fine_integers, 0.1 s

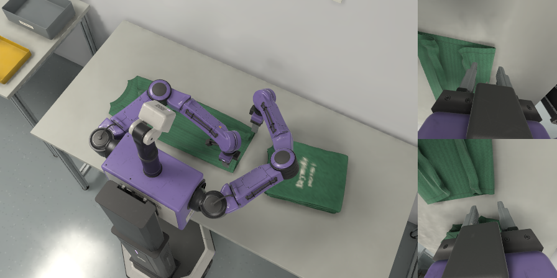R 554 -191 898, -7 0 -100, 100 2 -7, 46. L 339 -163 898, 7 1 -100, -100 -2 -7, 46. Base. Camera -360 -466 2582, 39 23 -89, 51 -86 1
55368,-19126,89820,-21652,-22090,726,4562,33934,-16311,89829,-22090,21554,-740,4558,0,0,0

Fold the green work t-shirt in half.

55604,-17964,87049,-21581,-22175,701,4562,33876,-17731,87013,-22160,21452,-785,4558,2,0,4
